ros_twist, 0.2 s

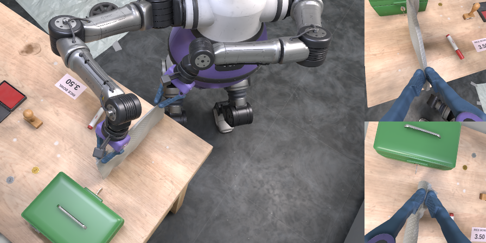R 521 -481 157, 21 -36 -91, -75 -65 8, 2. L 367 -296 159, 22 -57 -79, -73 -63 26, 2. Camera 878 -371 1108, -41 12 -90, 16 98 6

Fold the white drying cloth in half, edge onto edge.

right_twist: {linear: {x: 0.000, y: 0.000, z: 0.000}, angular: {x: 0.00, y: 0.00, z: 0.00}}
right_gripper: {position: 0.001}
left_twist: {linear: {x: 0.000, y: 0.000, z: 0.000}, angular: {x: 0.00, y: 0.00, z: 0.00}}
left_gripper: {position: 0.000}
